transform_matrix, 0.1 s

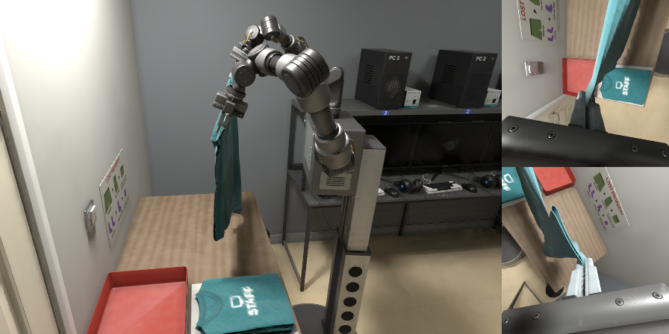R 481 -259 809, 48 17 -86, 88 -10 47, 3. L 479 227 690, 38 0 -93, -93 0 -38, 3. Base. Camera 332 1342 1025, 3 -92 -39, -100 -4 2
right matrix: 0.008 0.876 0.483 0.481 0.979 -0.104 0.173 -0.259 0.202 0.471 -0.859 0.809; gripper: 0.003
left matrix: 0.001 -0.926 0.377 0.479 -1.000 -0.001 -0.001 0.227 0.001 -0.377 -0.926 0.690; gripper: 0.003
base: 0.000 0.000 0.000

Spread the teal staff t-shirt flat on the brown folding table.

right matrix: 0.080 0.903 0.421 0.485 0.975 -0.159 0.155 -0.258 0.207 0.398 -0.894 0.802; gripper: 0.000
left matrix: 0.001 -0.925 0.379 0.483 -1.000 0.000 0.000 0.230 0.000 -0.379 -0.925 0.701; gripper: 0.000
